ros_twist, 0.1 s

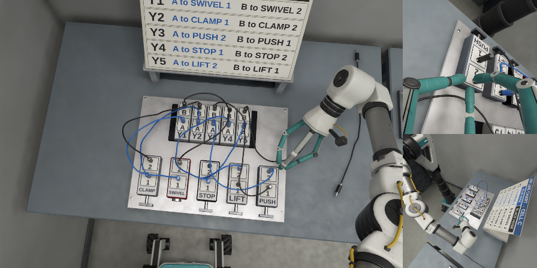R 480 -294 71, -60 46 -65, 27 88 38, 14, tips 0 -14 200, 12 7 199, -12 7 199. Base. Camera 310 -67 1083, 24 1 -97, 2 -100 -1

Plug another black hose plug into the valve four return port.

twist: {linear: {x: -0.033, y: -0.160, z: 0.041}, angular: {x: 0.01, y: -0.04, z: 0.09}}
gripper: {position: 0.022}
thumb: {thumb_x: 0.000, thumb_y: -0.014, thumb_z: 0.000}
index: {index_x: 0.017, index_y: 0.013, index_z: 0.000}
middle: {middle_x: -0.011, middle_y: 0.007, middle_z: 0.000}
cmd_vel: {linear: {x: 0.000, y: 0.000}, angular: {z: 0.00}}
